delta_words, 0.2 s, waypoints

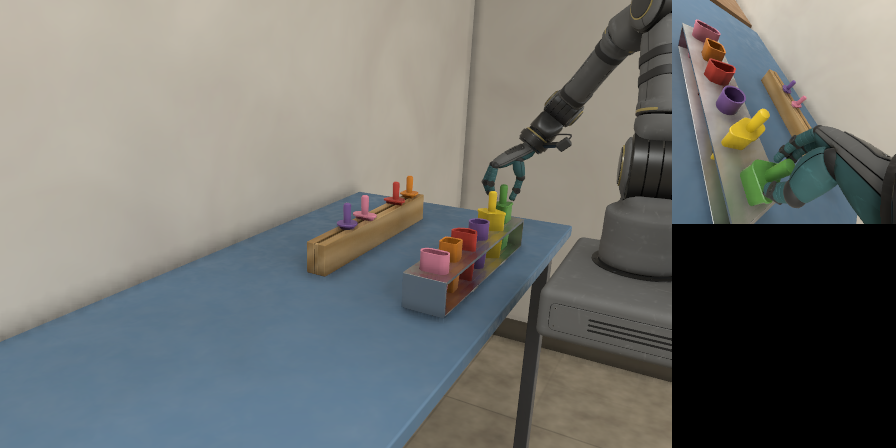R 364 327 1235, -2 100 -2, -99 -2 11, 25, tips 12 20 105, 20 58 106, 5 58 105. Base. Camera 452, 0 30 95, 100 -1 0

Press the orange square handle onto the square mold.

R up 1 open 2t500498500i500501499m500502500 B500500500
